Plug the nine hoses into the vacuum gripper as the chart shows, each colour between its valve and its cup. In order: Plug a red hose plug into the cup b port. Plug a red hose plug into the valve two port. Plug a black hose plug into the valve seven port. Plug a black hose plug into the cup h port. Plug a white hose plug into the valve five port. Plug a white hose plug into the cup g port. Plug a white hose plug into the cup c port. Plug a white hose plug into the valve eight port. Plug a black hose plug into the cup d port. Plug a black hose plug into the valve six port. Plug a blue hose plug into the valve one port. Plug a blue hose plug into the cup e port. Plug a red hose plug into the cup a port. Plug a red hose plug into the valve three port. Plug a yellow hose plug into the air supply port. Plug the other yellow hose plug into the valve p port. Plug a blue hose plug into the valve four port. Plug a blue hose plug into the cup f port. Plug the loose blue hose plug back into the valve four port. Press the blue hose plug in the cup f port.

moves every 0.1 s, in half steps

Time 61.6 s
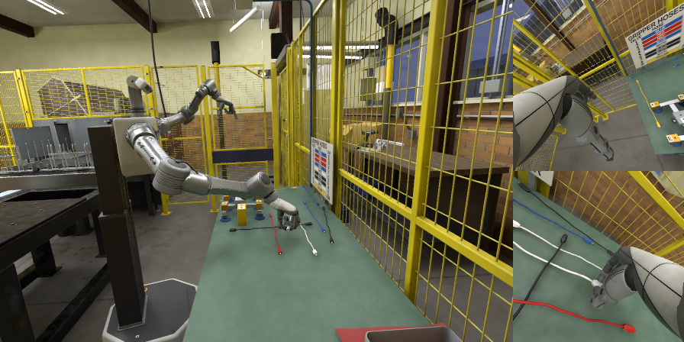C513 R527615497500600500599500484000t518540622i519564623m507547572r489544564e426545457 L451504691500600499405500468074t509510633i517388634m507453581r489456572e368498735

Rt502520491m500500497r500501497
R498496501t502520491m500500497r500501498
Rt502520491m500501498
Rt502520491m500501498r500502499
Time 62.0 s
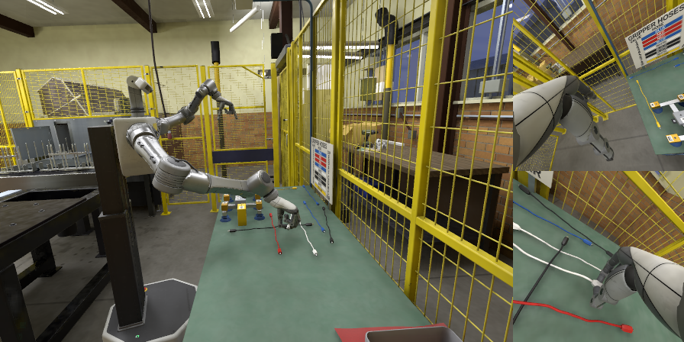C513 R527615497500600500599500484000t518540621i519564623m507547569r489545561e426544456 L451504691500600499405500468074t509510633i517388634m507453581r489456572e368498735

Rt502520491m500501499
Rt502520491
Rt502520491
Rt502520491
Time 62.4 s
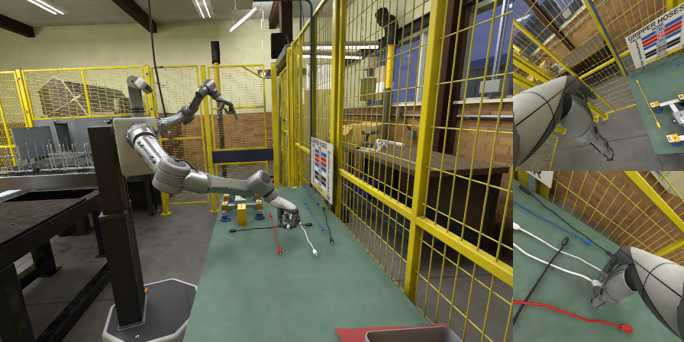C513 R527615497500600500599500484000t518540621i519564623m507548568r489547560e426544456 L451504691500600499405500468074t509510633i517388634m507453581r489456572e368498735

Rt502520491
Rt502520491
R499486498500498502500t502520491
R501462490501494504500t502520491
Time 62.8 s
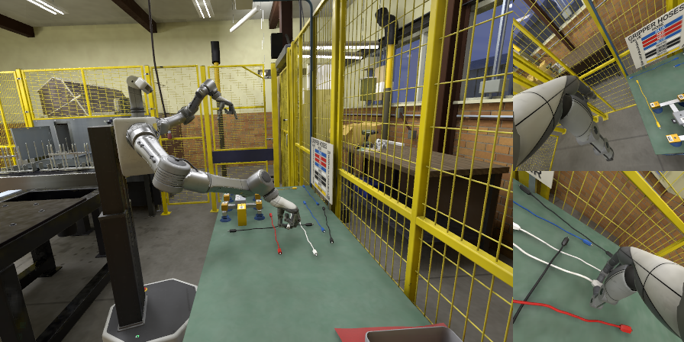C513 R527614497499600500599501485000t518540621i519564623m507548568r489547560e426543456 L451504691500600499405500468074t509510633i517388634m507453581r489456572e368498735

R502438476502490509500t502520491
R500420461501484513500t502520491
R500426442501482511500t502520491
R500452419503480505500t502520492
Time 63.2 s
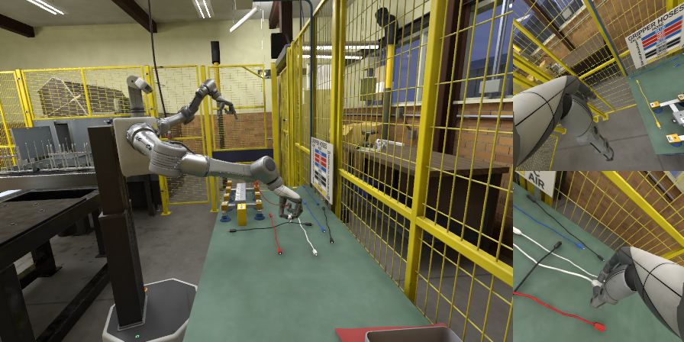C513 R527600487492600500600508496000t518540621i519564623m507548568r489547560e426530453 L451504691500600499405500468074t509510633i517388634m507453581r489456572e368498735

R500484405504482499500t502520492
R499512399502488492500t502520491e479476486
R499534401501494490500t502520491e488498491
R500544405498498491500t502520491
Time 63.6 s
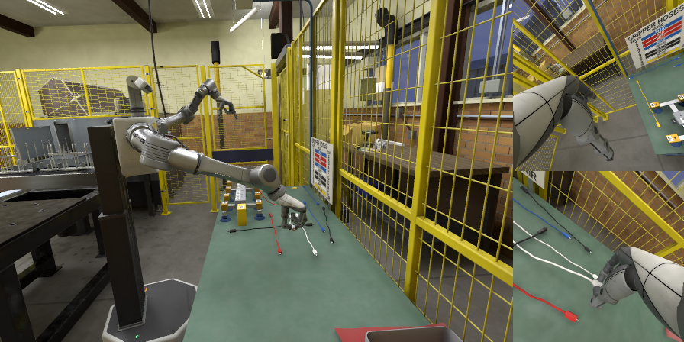C513 R528604466496600501600504505000t518540622i519564623m507548568r489547560e421524449 L451504691500600499405500468074t509510633i517388634m507453581r489456572e368498735

R499554413498500493500t502520492
R501554424498500493500t502520492
R498560442t502520491
R496556468t502520491i504480489
